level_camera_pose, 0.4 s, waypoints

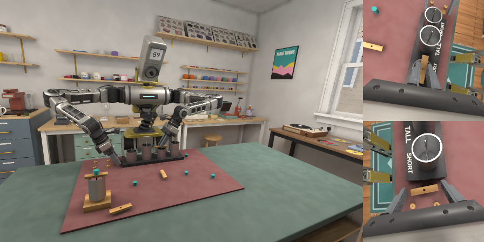R -311 396 789, 43 87 24, 49 0 -87, 83. L -92 333 864, -46 86 -20, -39 0 92, 15. Base. Camera 1269, 1 22 98, 100 -6 0
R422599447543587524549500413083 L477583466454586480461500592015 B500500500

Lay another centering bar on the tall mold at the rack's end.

R422600447543587524549500413083 L477584466454586480461500592010
